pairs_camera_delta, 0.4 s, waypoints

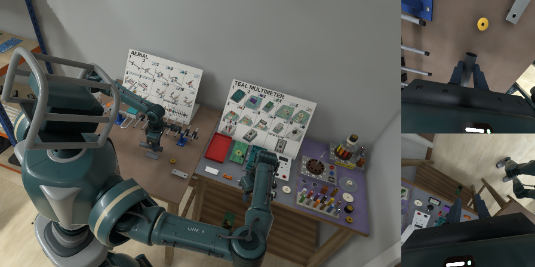R 182 232 1034, -11 70 71, -91 22 -36, 32. L -206 62 1306, -11 70 71, -25 67 -70, 24. Base. Camera 1056, 11 -70 -71

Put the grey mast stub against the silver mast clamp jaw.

R: position x=+0 y=+0 z=+0 | L: position x=-38 y=-137 z=-26 rotation rx=+2.5 ry=-16.3 rz=-16.5 grip=-10 | base forward=+0 left=+0 turn_left=+0.0
